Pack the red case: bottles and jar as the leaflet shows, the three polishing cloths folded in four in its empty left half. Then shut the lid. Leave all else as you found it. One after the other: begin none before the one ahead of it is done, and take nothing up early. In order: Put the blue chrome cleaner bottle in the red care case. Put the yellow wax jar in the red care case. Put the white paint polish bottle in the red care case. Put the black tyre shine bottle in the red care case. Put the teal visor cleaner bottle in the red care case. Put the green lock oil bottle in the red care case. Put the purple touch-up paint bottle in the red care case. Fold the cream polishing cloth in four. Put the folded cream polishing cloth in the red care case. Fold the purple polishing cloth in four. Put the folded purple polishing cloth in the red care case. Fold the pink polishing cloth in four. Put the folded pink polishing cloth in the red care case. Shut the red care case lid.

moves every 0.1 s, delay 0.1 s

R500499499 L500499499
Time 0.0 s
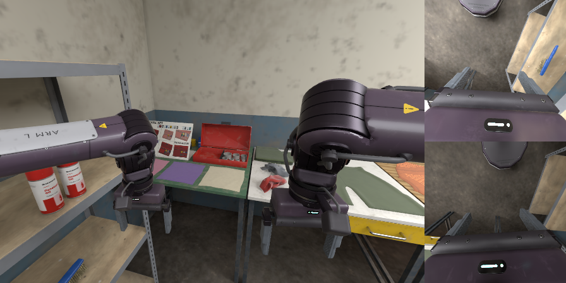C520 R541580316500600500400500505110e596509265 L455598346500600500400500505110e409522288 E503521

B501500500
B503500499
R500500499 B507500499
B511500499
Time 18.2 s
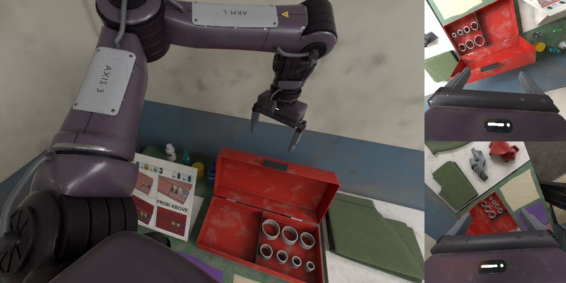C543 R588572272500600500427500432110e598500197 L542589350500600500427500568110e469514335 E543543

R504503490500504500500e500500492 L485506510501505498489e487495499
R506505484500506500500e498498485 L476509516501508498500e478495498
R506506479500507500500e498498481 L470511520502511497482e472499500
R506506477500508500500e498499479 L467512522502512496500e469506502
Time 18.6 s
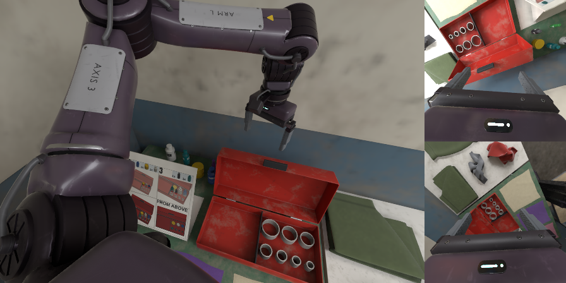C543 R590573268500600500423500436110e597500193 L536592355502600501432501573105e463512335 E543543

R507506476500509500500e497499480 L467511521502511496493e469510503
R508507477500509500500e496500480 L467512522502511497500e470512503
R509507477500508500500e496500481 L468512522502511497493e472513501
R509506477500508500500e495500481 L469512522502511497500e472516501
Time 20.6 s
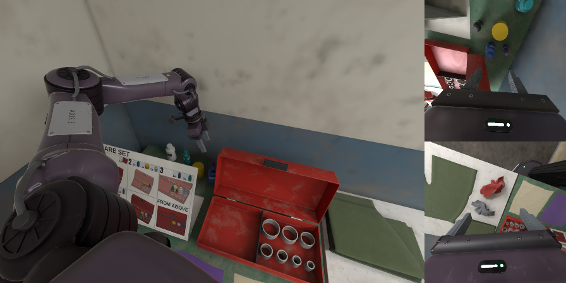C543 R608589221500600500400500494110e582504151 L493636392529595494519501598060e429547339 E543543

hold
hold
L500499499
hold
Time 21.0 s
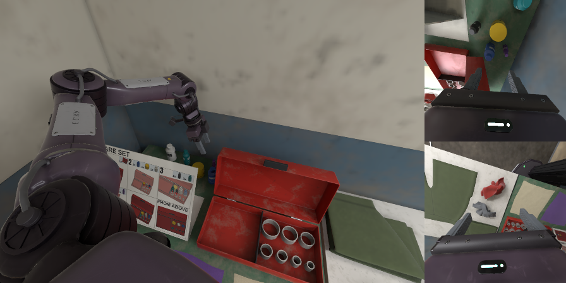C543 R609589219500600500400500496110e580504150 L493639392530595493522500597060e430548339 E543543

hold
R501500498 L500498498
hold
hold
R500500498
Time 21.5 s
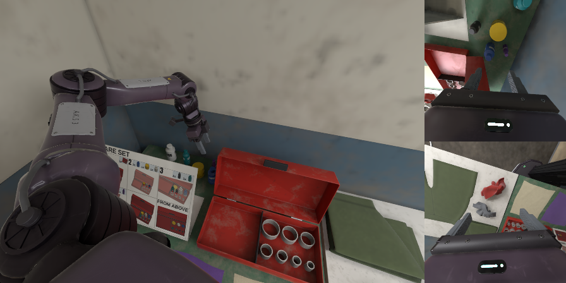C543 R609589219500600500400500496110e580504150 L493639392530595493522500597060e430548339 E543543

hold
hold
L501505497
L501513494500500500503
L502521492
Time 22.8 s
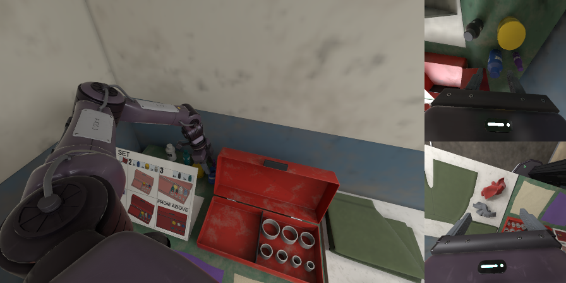C543 R610589219500600500400500496110e580504150 L497666385530595493522501597054e435556342 E543543

L508527496e519511505
L507522497
L505515498
L502508498
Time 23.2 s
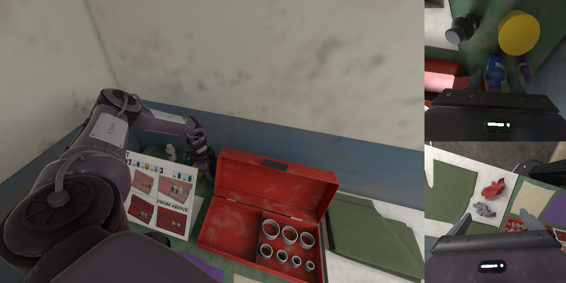C543 R609590219500600500400500496110e580504150 L501677384530595493522501597054e442561343 E543543

hold
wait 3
L500499499500500500474
hold
hold
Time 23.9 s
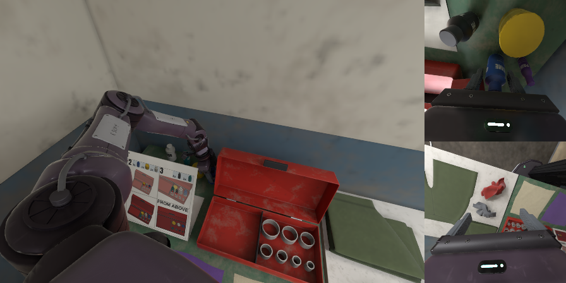C543 R609590219500600500400500496110e580504150 L501679384530595493522500597054e443562344 E543543

hold
hold
hold
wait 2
L500488499
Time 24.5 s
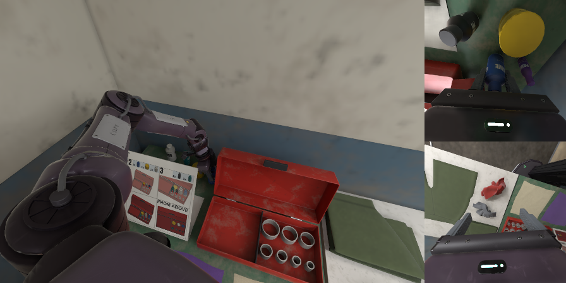C543 R609590219500600500400500496110e580504150 L501679384530595493522500597040e443562344 E543543

L499476499
L498462500
L497453499
L497448499
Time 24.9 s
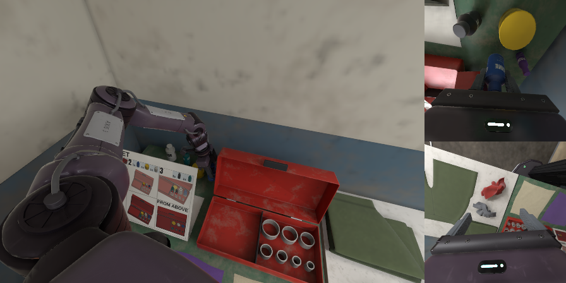C543 R609590219500600500400500496110e580504150 L501669384530595493522500597040e438558342 E543543

L495449499
L494449500
L492450499e486485493
L492450498
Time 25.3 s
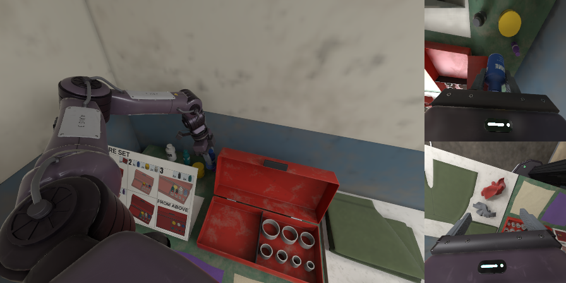C543 R610590219500600500400500496110e581504150 L499647384530595493522500597040e429551339 E543543

L493450496
L495453488500497500500
L498456480500494500500
L502462473500492500500
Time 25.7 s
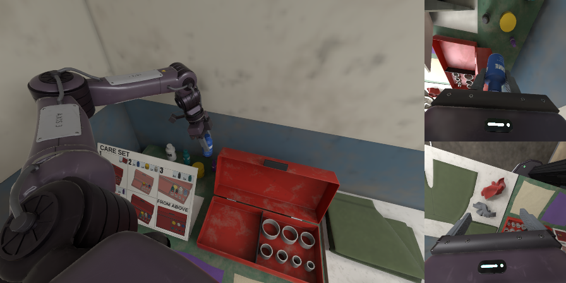C543 R610589219500600500400500496110e580504150 L496626382531595494520500598040e422547335 E543543

L507469468500492500500
L514482464499494500500
L521494460499496500500
L525502458
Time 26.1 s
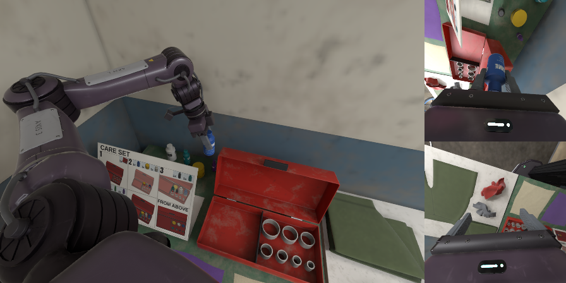C543 R610589219500600500400500496110e581504150 L499613369531595497509500600040e416548331 E543543

L527505459500498500500
L530507462500498500500e516492510
L533508466e522489514
L538510472e531486517
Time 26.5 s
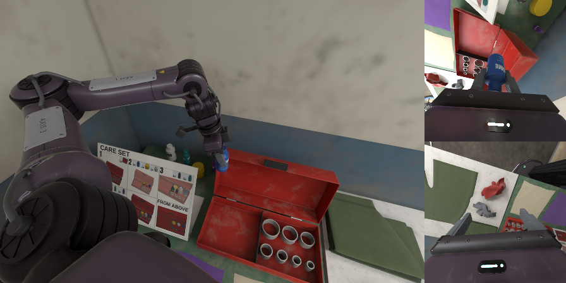C543 R610589219500600500400500496110e581504150 L510615354531595498506500600040e419547333 E543543

L541512476
L543511479
L544512479
L544513480500499499500
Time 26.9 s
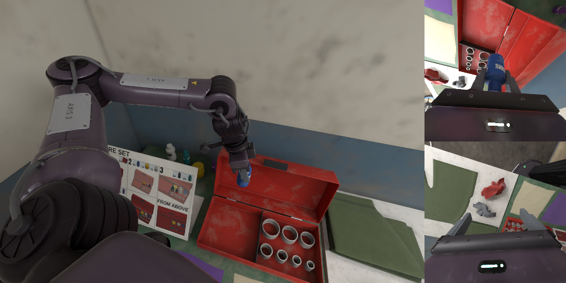C543 R610589219500600500400500496110e580504150 L529620341531595498506500600040e435541341 E543543

L543512480
L543512479e552498506
L543512479
L543512480
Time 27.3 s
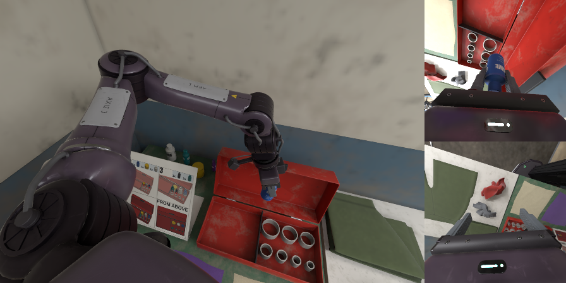C543 R609589219500600500400500496110e580504150 L549627332531595498505500600040e457540346 E543543

L542512480
L542512480
L541513481e547506489
L537517483
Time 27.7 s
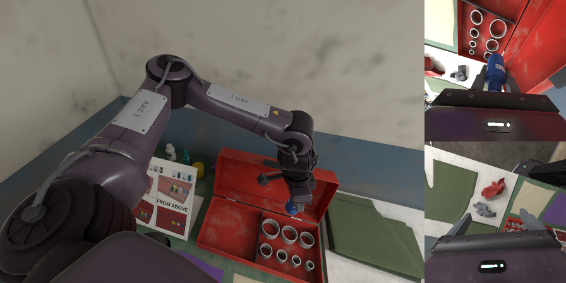C543 R609589219500600500400500496110e580504150 L568633324531595499505500600040e479543344 E543543

L532523485
L523533489
L515541494
L510545497e521525488
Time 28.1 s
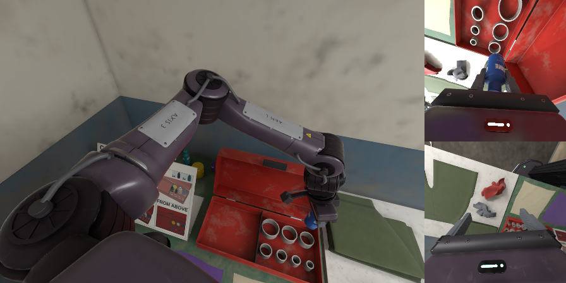C543 R609590219500600500400500496110e579504150 L583644317531595499505500600040e495550339 E543543

L508546498
L507537498
L504527499
L501513500
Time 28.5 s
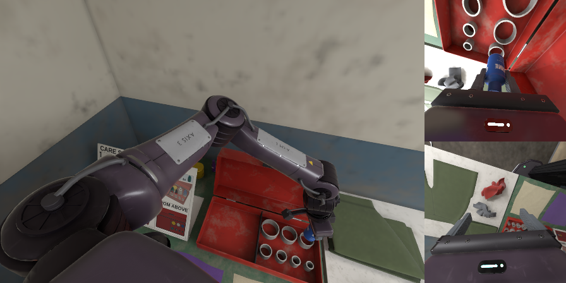C543 R609590219500600500400500496110e580504150 L588664315531595498505500600040e503561333 E543543

hold
hold
hold
hold
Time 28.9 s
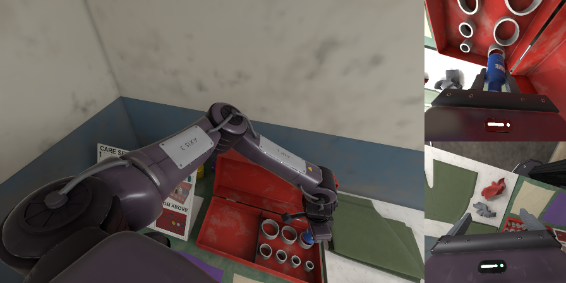C543 R609590219500600500400500496110e580504150 L589667315531595499505500600040e504564332 E543543

L498499501
L497499501
hold
hold
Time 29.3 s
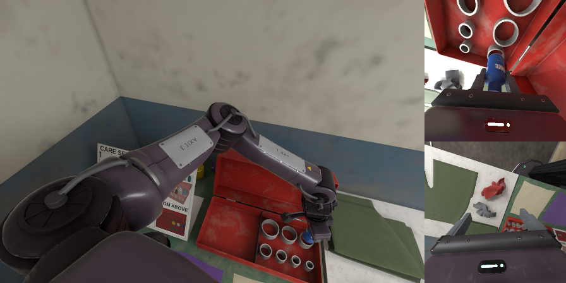C543 R609590219500600500400500496110e580504150 L588668316531595499505500600040e503564333 E543543

hold
L498500500
L498502501
L498504501
L498504500
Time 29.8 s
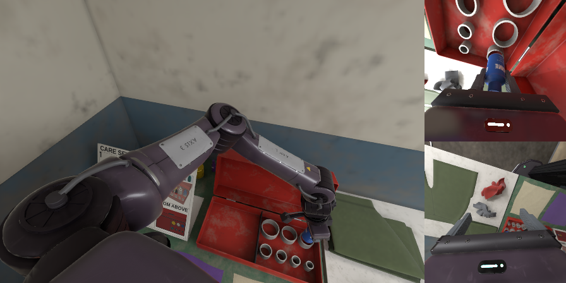C543 R609590219500600500400500496110e580504150 L588668316531595499505500600040e503564333 E543543

L498504500
L498505500
L499505499
L499504499
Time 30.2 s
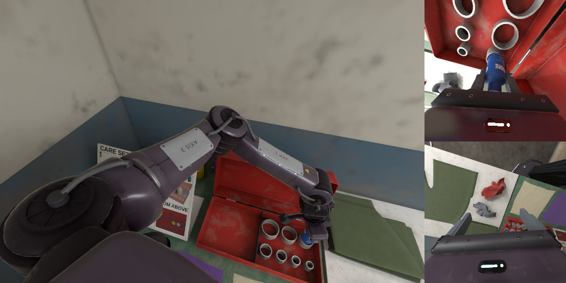C543 R609590219500600500400500496110e580504150 L588671316531595499505500600040e504566332 E543543

L498504501500500501500
L498505501
L498505501500500500500
L498505501
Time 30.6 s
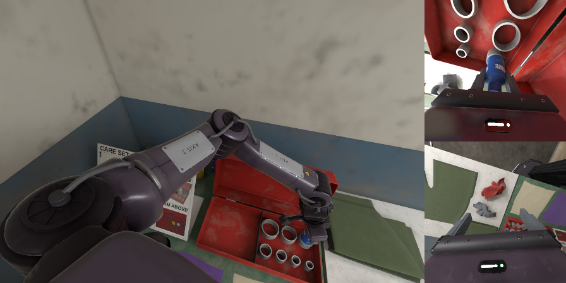C543 R609590219500600500400500496110e580504150 L588673316531595498505500600040e504567331 E543543

L498504501
L498504500
L498504501
L498505501
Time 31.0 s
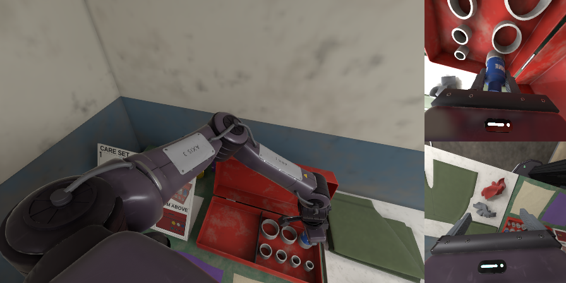C543 R609590219500600500400500496110e580504150 L588676316531595498505501600040e504569331 E543543

L498505501
L498505500
L498503500
L498501501
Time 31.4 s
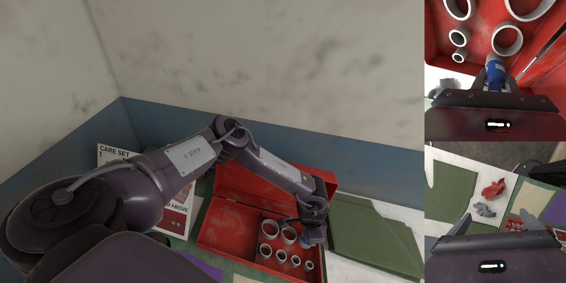C543 R609590219500600500400500496110e580504150 L588678316531595498505500600040e505570330 E543543

L498499501
hold
hold
hold
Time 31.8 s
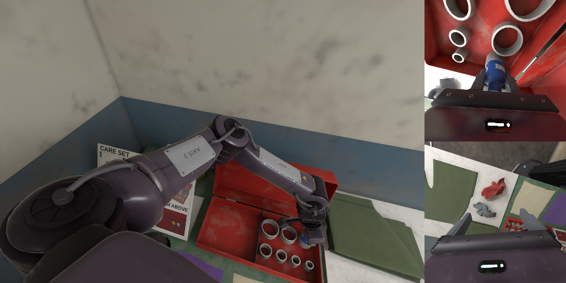C543 R609590219500600500400500496110e580504150 L588678316531595498505501600040e505571330 E543543

hold
hold
L498499501500500500514
L498499501500500500511
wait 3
